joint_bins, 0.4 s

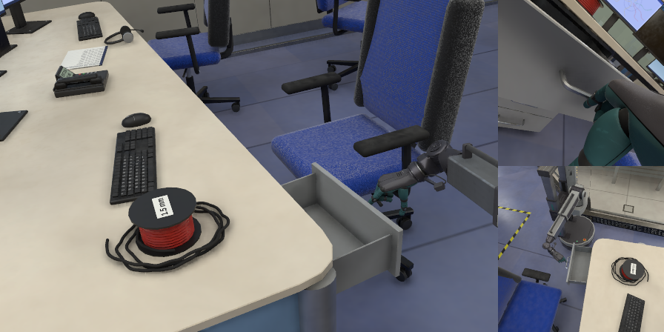R joints 99 79 209 54 -76 -93, 95 -706 612, 25 -8 -96, 91 -31 27, 63, tips 15 -10 122, 16 101 120, 6 36 87, -8 31 79, -18 32 70. Torso joints 405. Camera 774 372 1555, -21 -83 -52, -95 31 -9

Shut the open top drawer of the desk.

102 127 113 128 147 142 185 128 128 128 128 129 127 128 128 128 128 128 128 128 128 128 128
